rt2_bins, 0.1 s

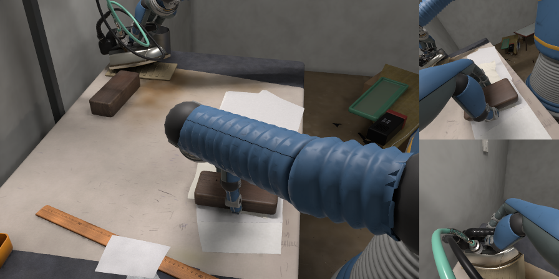R 1060 -412 926, 55 -2 -84, 9 -99 8, 0, tips 25 62 196, 37 91 200, 8 77 196, -22 102 193. L 606 190 834, -18 -3 -98, -2 100 -2, 82, tips 27 -21 198, 37 -128 200, 7 -128 199, -22 -129 193. Camera 533 898 1497, 16 -79 -60, -98 -19 0

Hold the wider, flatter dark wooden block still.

0 126 128 130 128 128 128 255 128 128 128 128 128 128 128 128 128 128 128 128 128 128 128 128 128 128 144 128 128 128 128 128 128 128 128 128 128 128 128
